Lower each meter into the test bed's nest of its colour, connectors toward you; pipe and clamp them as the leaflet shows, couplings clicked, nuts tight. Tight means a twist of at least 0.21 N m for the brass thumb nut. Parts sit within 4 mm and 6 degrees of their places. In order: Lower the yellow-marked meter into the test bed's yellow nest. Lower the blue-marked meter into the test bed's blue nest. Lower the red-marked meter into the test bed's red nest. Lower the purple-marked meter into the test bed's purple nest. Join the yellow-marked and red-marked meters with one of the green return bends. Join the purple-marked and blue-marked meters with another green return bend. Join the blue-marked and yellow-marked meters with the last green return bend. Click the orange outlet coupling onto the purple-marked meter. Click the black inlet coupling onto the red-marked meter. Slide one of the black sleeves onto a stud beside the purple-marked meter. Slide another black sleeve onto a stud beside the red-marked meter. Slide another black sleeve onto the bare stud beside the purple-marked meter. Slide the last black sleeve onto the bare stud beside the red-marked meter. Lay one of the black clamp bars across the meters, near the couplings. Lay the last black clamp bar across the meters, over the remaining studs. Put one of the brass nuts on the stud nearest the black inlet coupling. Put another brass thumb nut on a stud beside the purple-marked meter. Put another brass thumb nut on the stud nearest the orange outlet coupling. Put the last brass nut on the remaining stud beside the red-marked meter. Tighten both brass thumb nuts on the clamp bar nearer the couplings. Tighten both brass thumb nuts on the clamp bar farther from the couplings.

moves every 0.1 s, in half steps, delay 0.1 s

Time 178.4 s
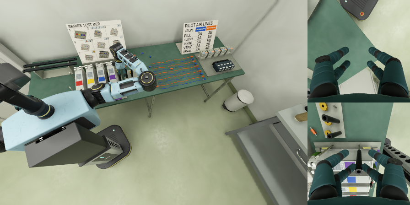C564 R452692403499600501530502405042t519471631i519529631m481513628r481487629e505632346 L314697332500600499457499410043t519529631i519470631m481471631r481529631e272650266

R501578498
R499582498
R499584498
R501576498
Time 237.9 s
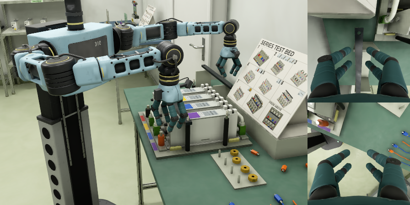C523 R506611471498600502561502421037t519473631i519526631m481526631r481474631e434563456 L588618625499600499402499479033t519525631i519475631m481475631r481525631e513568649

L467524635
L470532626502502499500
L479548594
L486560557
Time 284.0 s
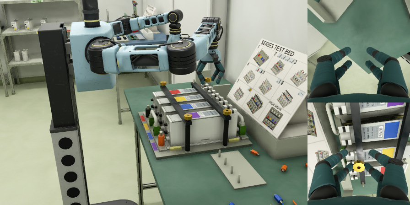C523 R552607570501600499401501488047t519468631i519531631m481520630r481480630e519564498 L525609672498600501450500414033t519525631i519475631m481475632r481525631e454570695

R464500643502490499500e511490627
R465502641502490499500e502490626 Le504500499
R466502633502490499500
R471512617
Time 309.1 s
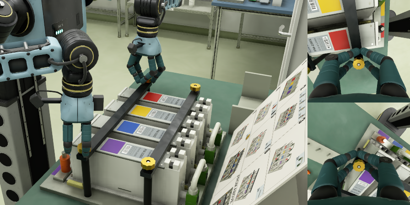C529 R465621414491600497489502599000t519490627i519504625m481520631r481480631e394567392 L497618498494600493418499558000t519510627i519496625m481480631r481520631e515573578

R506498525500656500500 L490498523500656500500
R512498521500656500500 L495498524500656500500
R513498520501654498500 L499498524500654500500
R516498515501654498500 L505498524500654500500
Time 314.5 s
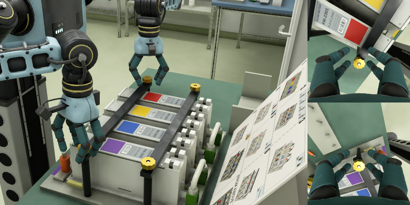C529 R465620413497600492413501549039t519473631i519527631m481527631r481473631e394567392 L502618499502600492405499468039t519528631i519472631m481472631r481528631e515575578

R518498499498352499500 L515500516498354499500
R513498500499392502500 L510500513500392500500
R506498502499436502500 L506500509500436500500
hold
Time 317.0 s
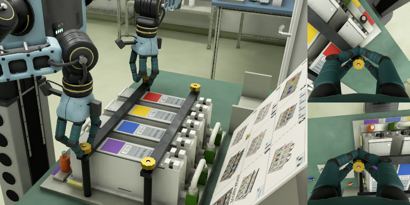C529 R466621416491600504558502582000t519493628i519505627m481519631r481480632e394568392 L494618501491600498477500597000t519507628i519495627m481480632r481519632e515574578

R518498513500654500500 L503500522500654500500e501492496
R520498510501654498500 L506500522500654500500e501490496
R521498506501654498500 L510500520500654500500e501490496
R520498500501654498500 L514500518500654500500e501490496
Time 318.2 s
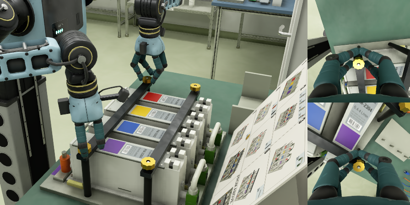C529 R468621414508600503514502401000t519493628i519505627m481520632r481480632e393567392 L500618509505600507584500446000t519507628i519495627m481480632r481519632e516571578

R490498483498654499500e498498499 L508500483498654499500
R488500486498648499500e501502498 L505500484500648500500
R490498490500608500500 L501500488500610500500
R492498497500564500500 L499500494
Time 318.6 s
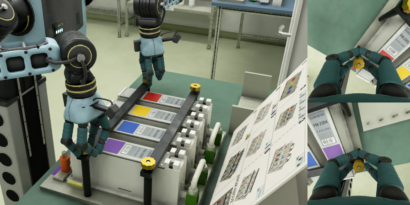C529 R468621412508600496437502422000t519493628i519505627m481520632r481480632e393566392 L503618506509600501518500402000t519507628i519495627m481480632r481519632e516569578

hold
hold
R499498502
hold
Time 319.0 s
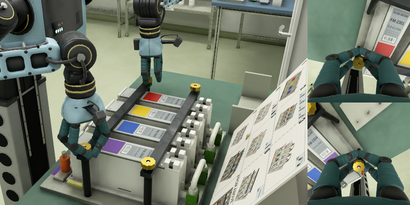C529 R467621412507600494418502443000t519493628i519505627m481520632r481480632e393566392 L504618505509600499490500400000t519507628i519495627m481480632r481520632e516568578

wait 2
R500498503500498500500t500502498i500496497m500481492r500520492 L500500503500498500500t500498499i500504498m500520492r500480492
R500498503500488500500t500492501i500507501m500492496r500508496 L499498504500488500500t500508502i500493502m500509497r500492497
R504498508500450500500t500482503i500519504m500504499r500496499 L498498509500450500500t500518503i500481504m500496499r500504499
R508498513498408499500t500480503i500522504m500507499r500492499 L496498515500406500500t500519503i500478504m500492499r500508499
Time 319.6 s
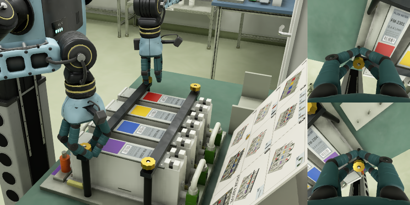C529 R467621412507600494422502437007t519487629i519510628m481521631r481479631e393566392 L504618505509600499497500400007t519514629i519490628m481479632r481521632e516568578

R510498517498374499500i500517503m500508500r500492500 L493498520500372500500m500492500r500508500
R507498520500356500500 L489498522500354500500m500493500r500506500
R503498522500350500500m500503500r500498500 L484500521500348500500m500498500r500502500e500504497
R500498523500348500500 L482500517500346500500
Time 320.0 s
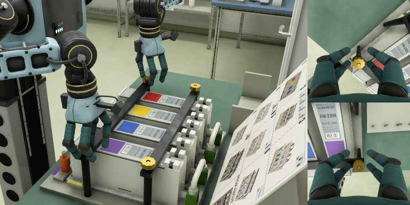C529 R468621413509600500482501402038t519472631i519527631m481528631r481472631e393566392 L501618508507600505564499423037t519527631i519473631m481472631r481528631e516569578

R495498524500348500500 L480500513501344498500
R493498522501348498500m500499500 L478498509501344498500
R489500522500348500500 L476500505500344500500
R484500518500348500500 L477500500500344500500
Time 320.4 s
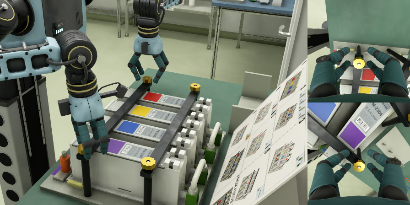C529 R469621414507600506551501414039t519472631i519527631m481528631r481472631e393567392 L498618508502600509599499485038t519527631i519473631m481472631r481528631e516570577

R481500516500348500500 L480500497500344500500e499508502
R479500512502348501500 L480500493502344501500e500504503
R478498506502348501500 L484500488499346502500
R476498502502348501500 L486500485499346502500
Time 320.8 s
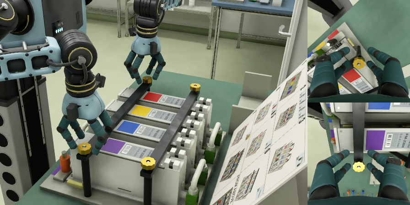C529 R468621416500600509599502488039t519472631i519527631m481527631r481472631e394567392 L494618506494600507570499571038t519527631i519473631m481472631r481528631e516572577

R477498498500348500500 L490498483499346502500
R479498494500348500500 L493500482500344500500
R482498491500348500500 L499500482500344500500
R484498488500348500500 L502500481500344500500
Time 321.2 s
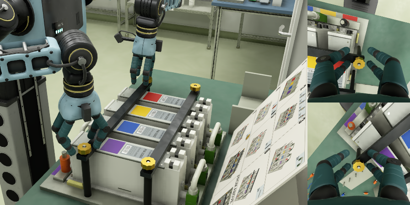C529 R466621416494600507583501556039t519472631i519527631m481527631r481472631e394567392 L494618502491600502505499600038t519527631i519473631m481472631r481528631e515573577

R488498486499348502500 L506498482499344502500e499500504
R490500483499348502500 L509498484498346499500
R496498482499348502500 L514498488498346499500
R500500480500348500500 L516500492498346499500
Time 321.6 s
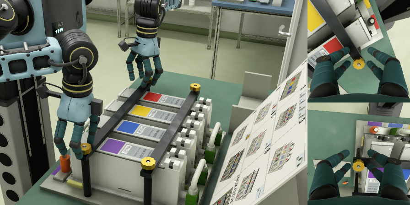C529 R465621415491600500516501599039t519472631i519527631m481527631r481472631e394568392 L496618498493600495430499571038t519527631i519473631m481472631r481528631e515573578

R504498481500348500500 L518500496498344499500
R508498483498354499500 L520500500498352499500
R506498489498392499500 L514500501500390500500
hold
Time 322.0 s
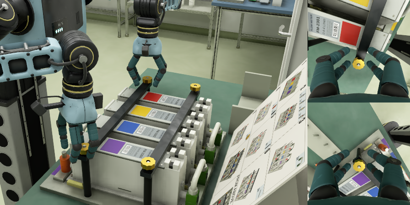C529 R465621413494600493435501576039t519472631i519527631m481527631r481472631e394567392 L501618498500600491400499491038t519527631i519473631m481472631r481528631e515574578

hold
L500498503498492499500
R498498503500498500500
hold
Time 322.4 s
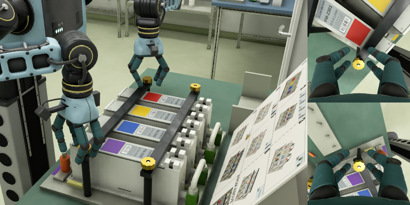C529 R465621413495600492427502568039t519472631i519527631m481527631r481472631e394567392 L502618499501600491402499479038t519527631i519473631m481472631r481528631e515575577

hold
R499498502500502500500t500505500i500494500m500495500r500506500 L498500503500502500500t500494500i500506500m500506500r500494500
R497498500500504500500t500511500i500488500m500489500r500512500 L498500503500504500500t500488500i500512500m500512500r500488500
R497498500500506500500t500511500i500488500m500489500 L496500505500506500500t500488500i500512500m500512500r500488500
R496498502500516500500t500511500i500489500m500489500r500511500 L495500504500514500500i500511500m500512500r500489500
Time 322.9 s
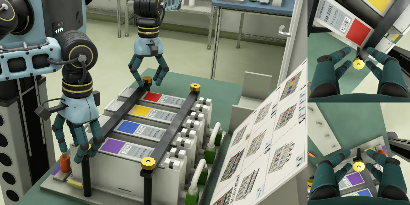C529 R465621413495600493427501569026t519479631i519521631m481522631r481479631e394567392 L501618499501600491402499480024t519520631i519479631m481478631r481522631e515575578

R494498508500550500500t500499500i500498499m500497499r500503499 L490500503500552500500t500500499i500502499m500504498r500496498e502490501
R492500514500590500500t500501498i500494497m500490496r500510496 L485500504500594500500t500498497i500506496m500511495r500489495
R491500518500622500500t500505496i500489493m500483492r500517492 L481500506500628500500t500494496i500511494m500518492r500483492
R492500521500638500500t500508496i500487493m500481492r500519492 L478498509500644500500t500492496i500512494m500519492r500482492
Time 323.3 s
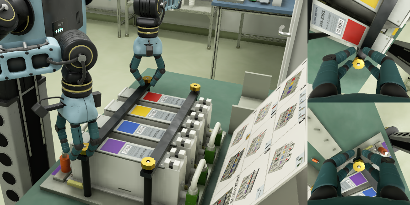C529 R465621414493600494443501582015t519483631i519514630m481521632r481480632e394567392 L500618498500600491400500501014t519516630i519485630m481479632r481520631e515574578

R496498522499644502500i500491496 L480498513500650500500
R500498523499646502500t500502499m500482493 L482498517499652502500t500498499i500504498r500483493
R505498524500646500500i500499500 L486498519502652501500i500501499
R507498520500646500500 L489498522502654501500i500501500e501494498
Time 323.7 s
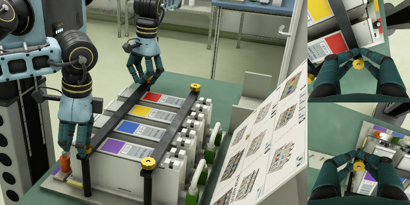C529 R465621415490600500524502597000t519490627i519504625m481520631r481481631e394568392 L496618499493600495437500578000t519509627i519495625m481479631r481519631e515574578

R511498518501648498500 L492498524500654500500e501488496
R515498516500648500500 L496498525500654500500m500518493
R518498513500648500500 L502498524500652500500
R518498509500646500500 L505498524500652500500
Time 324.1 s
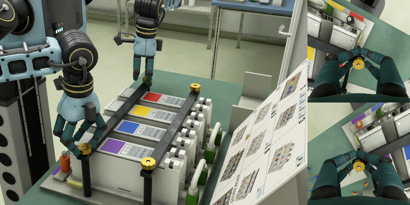C529 R466621416494600507586502552000t519489627i519504625m481520631r481480631e394568392 L494618503491600502514500599000t519509627i519495626m481479631r481519631e515573578

R519498504501646498500r500518493 L510498520502652501500
R519498502501640498500 L511498518501646498500
R513498500501604498500 L509498512501608498500i500501499
L504498508501564498500
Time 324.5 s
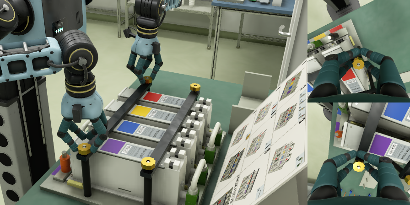C529 R468621415500600510597502478000t519489627i519504625m481520630r481480631e393567392 L494619507495600507581500559000t519509627i519495626m481480631r481520631e515572578

hold
R500498503498508499500
hold
hold
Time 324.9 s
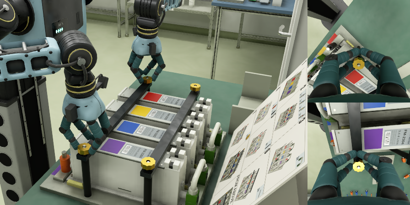C529 R468621415502599510592502461000t519489627i519504625m481520630r481480631e393566392 L495619507497600509591499542000t519509627i519495625m481480630r481520631e515572577

hold
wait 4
R499498502500502500500 L498498503500502500500
R499498502500504500500t500507497i500490494m500473487r500528486 L498498503500504500500t500493497i500510495m500527488r500472487
R499498502500506500500t500516491i500478484m500461475r500540474 L498498503500506500500t500484491i500522485m500539476r500460475
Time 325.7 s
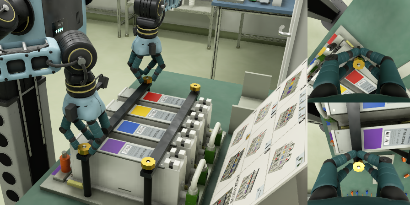C529 R468621415502600510591502460000t519490627i519503625m481519630r481480631e393567392 L495619507497600509591499541000t519509627i519496625m481480630r481520631e515572577

R499498502500508500500t500517490i500477483m500459473r500542472 L499498504498508499500t500483490i500524482m500541473r500458472
R499498502500508500500m500459473r500542472 L499498504498508499500i500523483m500541473
R499498502500510500500 L499498504498512499500r500458472
R502498501498526499500 L502498504500526500500
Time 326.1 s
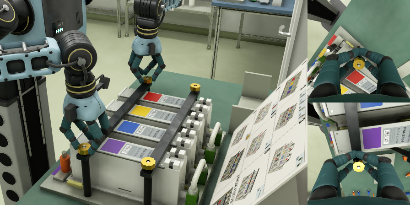C529 R468621415503599510590502456000t519491626i519501624m481519630r481481631e393567392 L495619508498600509593499537000t519507626i519497624m481481630r481520630e515572577

R504498498498542499500 L504498505500542500500e502488501
R505498496498556499500 L506498505500556500500
R505498496500564500500 L506498505499562502500
R506498495500566500500 L508498503499566502500
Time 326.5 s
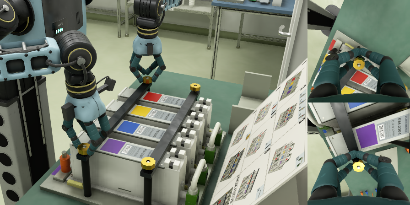C529 R468621415505600508579501438000t519491626i519501624m481519630r481481631e393567392 L496619508499600510599499517000t519507626i519497624m481481630r481520630e516571577

R505498494500566500500 L508498503498566499500
R505498494500566500500 L508498503498566499500
R504498495500564500500 L507498500498564499500
R502498497498548499500 L504498501500548500500
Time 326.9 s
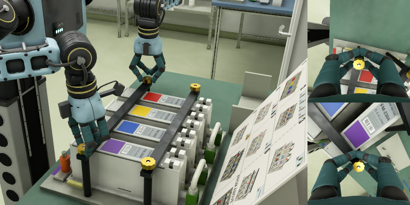C529 R469621414507600507552502415000t519491626i519501624m481519630r481480631e393567392 L498619509502600509598499482000t519507626i519497624m481481630r481520630e516570578

hold
L500498503
hold
hold
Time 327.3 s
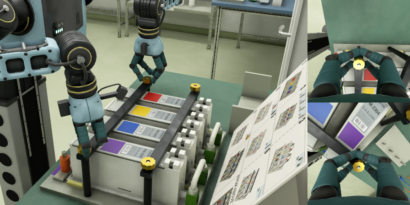C529 R469621414508600505537501407000t519491626i519501624m481519630r481481631e393567392 L499619509504600509594499466000t519507626i519497624m481481630r481520630e516570577

hold
hold
hold
hold
hold
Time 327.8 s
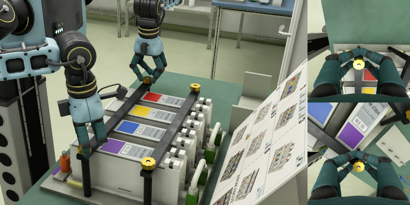C529 R469621414508600505537501407000t519491626i519501624m481519630r481481631e393567392 L499619509504600509594499466000t519507626i519497624m481481630r481520630e516570577

R500498497500524500500 L502498501500524500500
R501498496500546500500 L504498498500548500500
R500498493500566500500 L507498498500566500500
R502498491500570500500 L505498496500570500500
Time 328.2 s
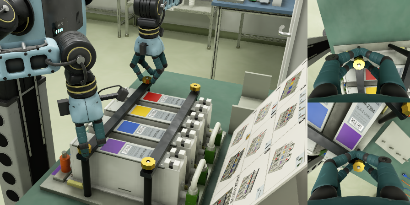C529 R469621414509600504520502402000t519491626i519501624m481519630r481481631e393567392 L500619509505600508586500450000t519507626i519497624m481481630r481520630e516570577

R500498493500554500500 L504498498498554499500
R500498497500534500500
hold
L499498502499506502500
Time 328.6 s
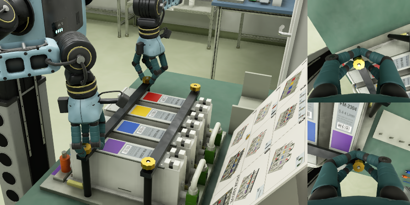C529 R468621413509600502498502400000t519491626i519501624m481519630r481481631e393567392 L501619508507600506573499432000t519507626i519497624m481481630r481520630e516570577

hold
hold
L499498502500502500500
hold
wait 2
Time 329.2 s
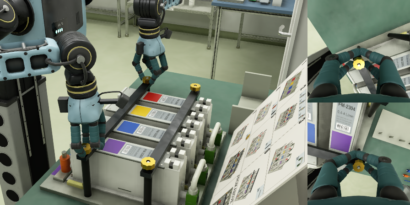C529 R468621413510600502497502400000t519491626i519501624m481519630r481481631e393567392 L501619508507600506573499431000t519507626i519497624m481481630r481520630e516570577

hold
R500498497500524500500 L500498500500526500500
R499498494500548500500 L501498498500548500500
R499498492500568500500 L502498494500568500500
R497498490499572502500 L502498494500572500500e500492503
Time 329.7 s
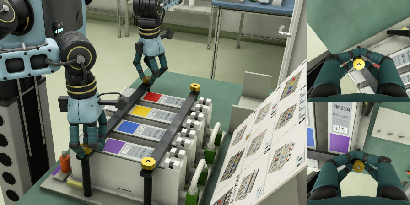C529 R468621413510600501484502401000t519491626i519501624m481519630r481480631e393567392 L501619508508600505563499422000t519507626i519497624m481481630r481520630e516570577

R496498495499556502500 L501498496500556500500
hold
R497498500498516499500 L503498502500516500500
L504498505
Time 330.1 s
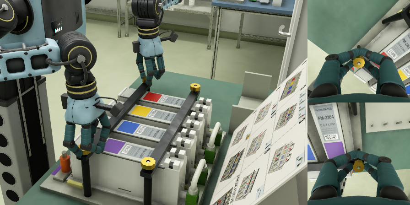C529 R468621412509600498458502409000t519491626i519501624m481519630r481480631e394567392 L502619507509600503539500408000t519507626i519497624m481482630r481519630e516569577

Lm500540473
hold
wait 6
R498498499500520500500 L505498504500512500500
R495498496500538500500 L503498502500524500500
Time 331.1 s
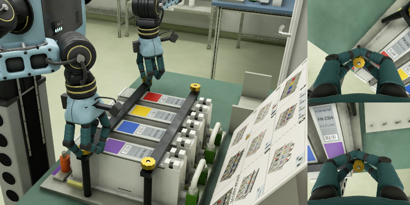C529 R468621412509600498457502410000t519491626i519501624m481519630r481480631e393566392 L502619507508600503538500407000t519507626i519497624m481482630r481519630e516569577

R495498494499554502500 L504498501500532500500
R495498494499558502500 L504498501500534500500
R495498496499544502500 L506498502500528500500
R498496499500528500500
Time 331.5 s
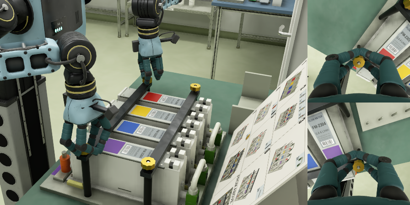C529 R467621412508600496436502423000t519491626i519501624m481519630r481480631e393567392 L502619506509600501523499403000t519507626i519497624m481482630r481519630e516569577

hold
R505498496
hold
Lr500460473
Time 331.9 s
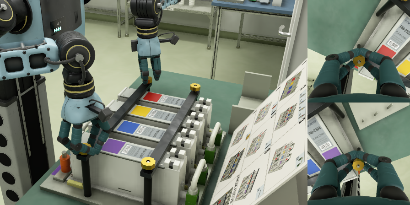C529 R467621413508600495430502428000t519491626i519501624m481518630r481480631e393567392 L501619506509600501517499401000t519507626i519497624m481484630r481518630e516569577

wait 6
R504496498t500514492i500480486m500462475r500541473 L509496504t500486491i500521485m500536475r500461474
Rt500505497i500493495m500474486r500529485 L505496504t500495498i500509495m500524487r500473487
R504494498t500489503i500514505m500496498r500506497 L505494504t500512503i500487504m500502498r500496498
R504492498t500480505i500527507m500510501r500492500 L506492505t500521505i500474507m500488501r500510501
R504486498i500527507m500512501r500490501 L508488503m500486501r500512501
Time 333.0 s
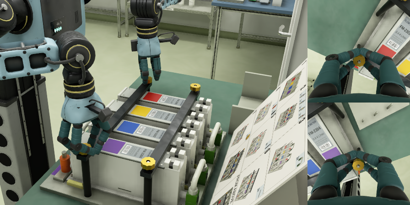C529 R467621413508600495430502428002t519487627i519505625m481519630r481479631e393566392 L502618506509600501517499401001t519512627i519494625m481483630r481519630e516569577

R502482501m500512501r500490501 L506482505t500513503m500486501r500512501
R500472503m500507501r500494501 L503472502t500505501m500492501r500507501
R498464503m500502500r500499500 L500464503m500498500r500502500
R496468502m500499500 L500470503i500498500m500501500r500499500
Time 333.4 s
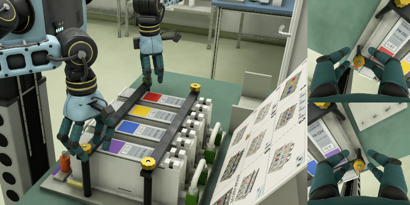C529 R468618412508600495430502429041t519471631i519528631m481530631r481470631e394566392 L503615506509600501517500402040t519529631i519472631m481469631r481531631e516567577

L499482502
R499492502
Lr500499500
hold
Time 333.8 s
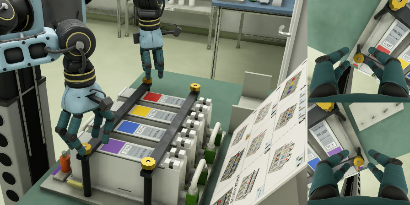C529 R468615412508600495430502429042t519471631i519529631m481529631r481470631e394566392 L503613506509600501517500402042t519529631i519471631m481470631r481530631e516566577

hold
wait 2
R506498499498464499500 L507488500500462500500
R514496495498428499500 L515480496500424500500
R523496492500388500500 L526478492500384500500e503486480
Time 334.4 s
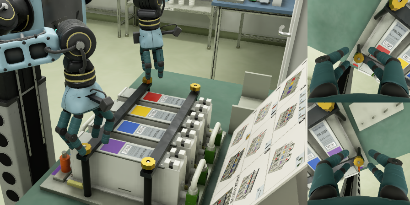C529 R468615412508600495432502427042t519471631i519529631m481529631r481470631e394566392 L503612506509600501520500402042t519529631i519471631m481470631r481529631e516566577

R527496490500366500500e521518496 L528482489498360499500e505486476
R528496489500352500500 L531488488501346498500e502492477
R530494487498346499500 L533494490501340498500e503498482
R531494488500344497500 L533496490500338500500e502500484
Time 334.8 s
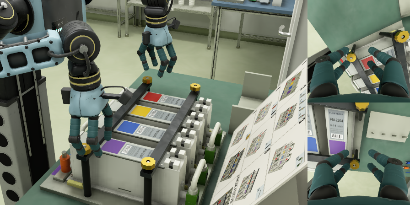C529 R472615408509600502500502400042t519471631i519529631m481529631r481470631e397569391 L506609504505600507583500445042t519529631i519471631m481470631r481529631e516564573

R531494488500344497500 L533498490498338499500e502500491
R531496488500344500500 L533498490500338500500e502500491
R531496488500344500500 L533498490501338498500e501500496
R531496488500342500500 L533498492501338498500
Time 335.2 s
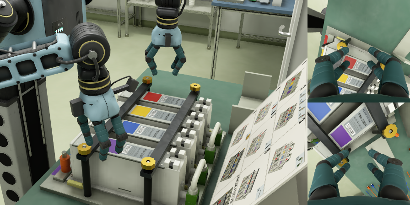C529 R478614404506600508567502426042t519471631i519529631m481529631r481471631e402573391 L510609501499600509598500518042t519529631i519471631m481470631r481529631e516564572

R531494488498342499500 L533498492501338498500
R530494490498342499500 L533500492498338499500
R530496490498344499500e561510505 L532500491498338499500e500500510
R530496490500344500500e556498505 L532500491498338499500e500498510
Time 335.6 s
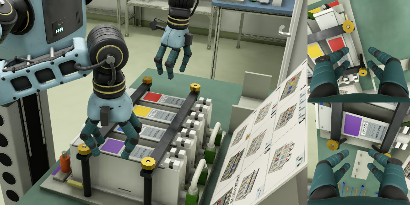C529 R486613402497600509599502511042t519471631i519529631m481529631r481470631e413578392 L517609497492600505540499592042t519529631i519471631m481470631r481529631e516565572

R531494488500344500500e550484503 L532498491500338500500e500494510
R533494490500344500500e549482504 L532498491500338500500
R532494491498344499500e545476503 L532498491500338500500
R532494491498344499500 L532498491498338499500
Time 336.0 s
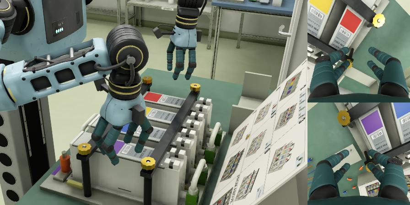C529 R492613401491599505558501581042t519471631i519529631m481529631r481470631e421576392 L523609494491600498456498590042t519529631i519471631m481470631r481529631e516564574

R530494490498344499500 L530500493498338499500
R530494490498344499500 L529498492498336499500
R530496490500344500500 L530498490498336499500e500496493
R530498490500342500500 L531498488498338499500e501492486
